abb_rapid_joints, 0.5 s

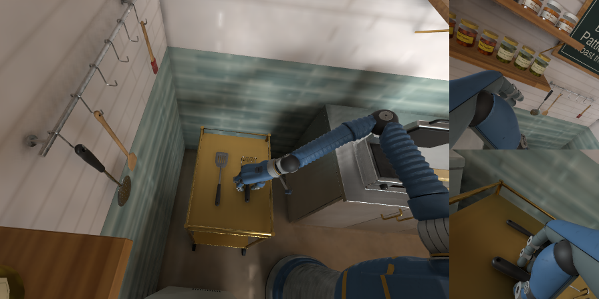R joints 111 83 46 111 55 37 -133, 601 -553 887, 0 0 -100, 100 1 0, 37, tips 26 44 198, 42 106 199, 11 106 199, -19 64 107. L joints 145 44 87 91 116 62 -91, 590 72 1720, 10 -84 -53, -99 -15 5, 154, tips 26 17 196, 37 -167 199, 7 -168 200, -22 -169 194. Torso joints 334. Camera 786 -145 1974, -3 -50 -86, -99 -8 8
T_ROB_R: MoveAbsJ [110.6,82.8,45.8,111.2,54.6,36.8,-132.9], vmax, fine, tool0;
T_ROB_R: g_MoveTo 36.6;
T_ROB_R: Set_thumb [26.3,43.8,197.7];
T_ROB_R: Set_index [41.5,106.2,199.4];
T_ROB_R: Set_middle [10.8,106.5,199.1];
T_ROB_R: Set_ring [-18.5,64.5,106.5];
T_ROB_L: MoveAbsJ [145.5,44.1,87.4,90.6,116.0,62.2,-90.5], vmax, fine, tool0;
T_ROB_L: g_MoveTo 153.6;
T_ROB_L: Set_thumb [26.4,17.3,196.4];
T_ROB_L: Set_index [37.1,-167.0,198.5];
T_ROB_L: Set_middle [7.0,-167.6,199.6];
T_ROB_L: Set_ring [-22.1,-168.6,193.7];
Set_torso [333.9];

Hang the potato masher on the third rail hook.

T_ROB_R: MoveAbsJ [110.6,82.8,45.9,111.3,54.5,36.9,-132.8], vmax, fine, tool0;
T_ROB_R: g_MoveTo 22.1;
T_ROB_R: Set_thumb [26.5,50.9,197.8];
T_ROB_R: Set_index [41.5,98.5,199.4];
T_ROB_R: Set_middle [10.7,98.8,199.2];
T_ROB_R: Set_ring [-18.5,64.5,106.6];
